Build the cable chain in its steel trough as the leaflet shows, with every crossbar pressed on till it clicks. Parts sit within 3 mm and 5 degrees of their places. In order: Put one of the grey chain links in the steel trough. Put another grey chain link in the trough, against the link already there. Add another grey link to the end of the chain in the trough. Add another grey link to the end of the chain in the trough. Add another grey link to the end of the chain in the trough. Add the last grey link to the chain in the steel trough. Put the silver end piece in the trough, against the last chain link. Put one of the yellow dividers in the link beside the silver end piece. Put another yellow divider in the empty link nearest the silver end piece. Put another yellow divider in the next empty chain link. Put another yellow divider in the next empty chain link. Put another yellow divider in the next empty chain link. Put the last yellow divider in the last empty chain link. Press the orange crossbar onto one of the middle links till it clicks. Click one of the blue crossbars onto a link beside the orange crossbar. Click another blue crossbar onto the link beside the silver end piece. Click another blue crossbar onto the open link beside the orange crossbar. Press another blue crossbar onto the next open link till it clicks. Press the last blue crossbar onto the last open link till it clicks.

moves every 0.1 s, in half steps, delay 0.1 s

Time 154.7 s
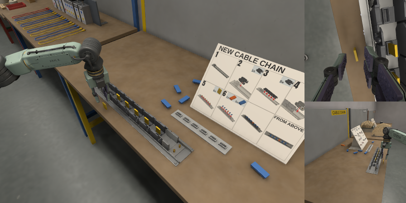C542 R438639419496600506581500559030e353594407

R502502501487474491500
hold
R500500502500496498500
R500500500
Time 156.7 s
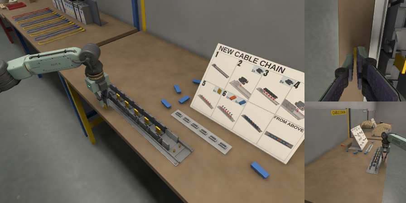C542 R439647419500600500571500570004e350600409

R500486500
R500472500
R500454500
R500444502
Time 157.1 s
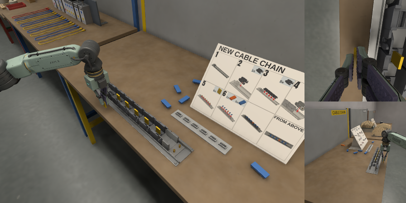C542 R439641419500600500571500570004e350597409

R501446514
R506456532500502500500e516472490
R510472557500504500500e526478488
R513486579500506500500
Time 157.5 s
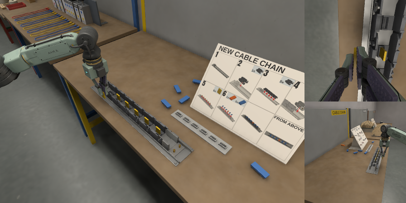C542 R440631426500600499573500569004e354592406

R514500583
R513508579502504500500
R509516555
R506518532
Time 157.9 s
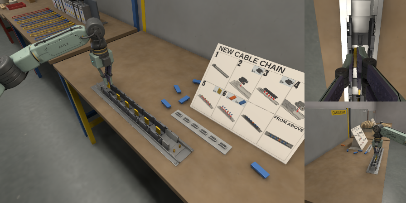C542 R442632442500600498575501567004e364593403

R502512516502502501500
hold
hold
hold
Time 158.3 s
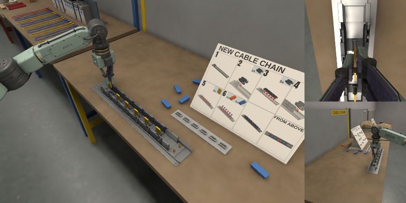C542 R443634444500600500575501566004e366593402

R496514501
R494528501
R496536501500498498500
R498536500e486512510
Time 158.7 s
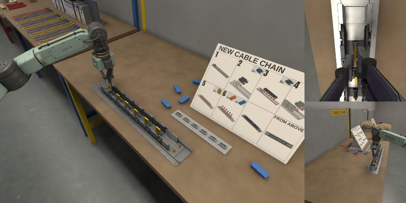C542 R442639444500600500575500566004e363596404

R500528500
R500522500
R500518500
R500514500
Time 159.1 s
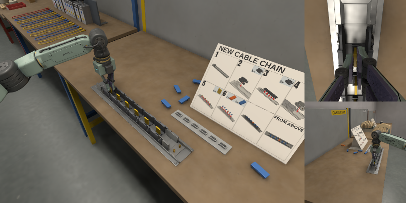C542 R442644444500600500575500567004e362598405

R500508500
hold
R500502500
hold
R500502500500500500510
R500502500500500500505
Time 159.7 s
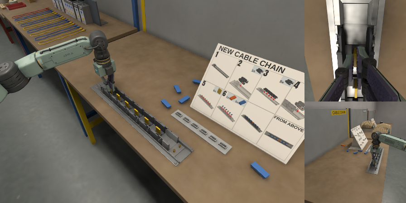C542 R442645444500600500575500567004e361599405

hold
hold
R500496500
R500484500
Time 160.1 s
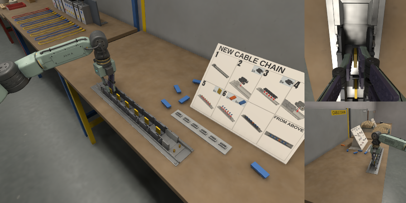C542 R442645444500600500575500567011e361599405

R500470500500500500535
R500460500
R500462500
R500478500
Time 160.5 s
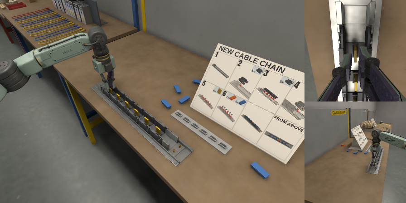C542 R442639444500600500575500567011e363595404

hold
hold
hold
hold
